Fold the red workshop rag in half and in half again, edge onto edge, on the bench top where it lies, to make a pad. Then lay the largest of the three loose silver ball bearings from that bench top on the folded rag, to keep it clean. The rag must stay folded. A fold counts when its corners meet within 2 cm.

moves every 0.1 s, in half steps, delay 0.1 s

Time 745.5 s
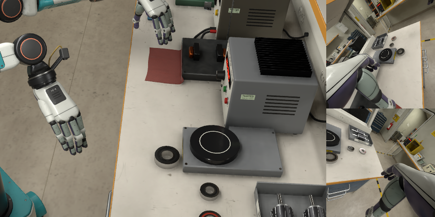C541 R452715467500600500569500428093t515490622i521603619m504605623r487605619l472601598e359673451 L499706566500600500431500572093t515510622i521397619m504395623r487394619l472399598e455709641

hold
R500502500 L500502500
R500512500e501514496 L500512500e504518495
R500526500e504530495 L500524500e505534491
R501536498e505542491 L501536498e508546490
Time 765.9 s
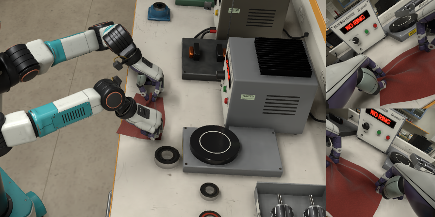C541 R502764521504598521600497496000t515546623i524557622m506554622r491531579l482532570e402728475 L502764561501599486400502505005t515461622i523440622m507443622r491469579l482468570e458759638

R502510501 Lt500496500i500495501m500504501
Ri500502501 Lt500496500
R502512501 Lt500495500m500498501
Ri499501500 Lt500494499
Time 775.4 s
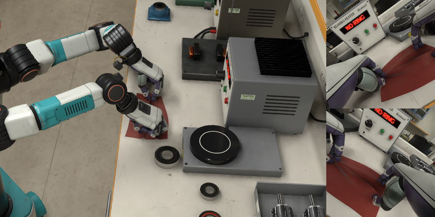C541 R502764522502599513600498496038t515521622i524574623m506573623r491531578l481533570e403726479 L502764561501599486400502505000t516455622i523442622m506446622r492471564l483469556e458759638

Rm500504500
Rl501500500
R502504501
R501508503t499499500
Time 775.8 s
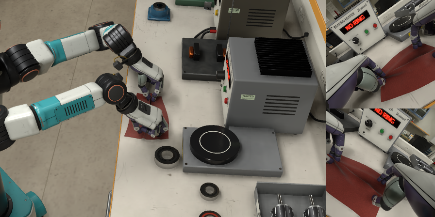C541 R502764522502599513600498496041t516520622i524575623m506576623r491531579l482533570e403726479 L502764561501599486400502505000t516455622i523442622m506446622r492471564l483469556e458759638

hold
Rt499500500m500502501
Rt500504500i500497500m500497500
R502510501i500496500m500496500
Ri500496500
R500508500t500504500i500496500m500496500
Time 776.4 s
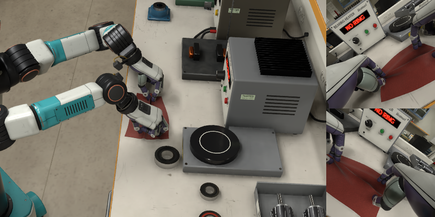C541 R502764522502599513600498496038t515521622i524573623m506576623r491531579l482533570e403726479 L502764561501599486400502505000t516455622i523442622m506446622r492471564l483469556e458759638

Ri500496500m500496500
Rt500504500i500496500m500496500
Rt500504500i500496500m500496500
Rt500504500i500496500m500496500
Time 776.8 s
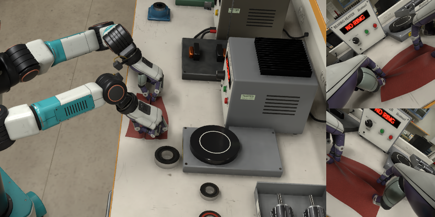C541 R502764522502599513600498496032t515523622i524568623m506572622r491531579l482533570e403726479 L502764561501599486400502505000t516455622i523442622m506446622r492471564l483469556e458759638

Rt499505500i500496500m500496500
Rt499505500i500496500m500496501
Rt499505500i500496500m500496501
Rt500505500i500496499m500496500
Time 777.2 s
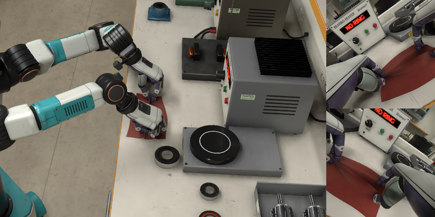C541 R502764522502599513600498496024t515526622i524563623m506567622r491531579l482533570e403726479 L502764561501599486400502505000t516455622i523442622m506446622r492471564l483469556e458759638

Rt500505500i500496499m500495500
R499508502t500505500m500495500
Rt500505500i500500501m500495500
Rt500505500m500495500
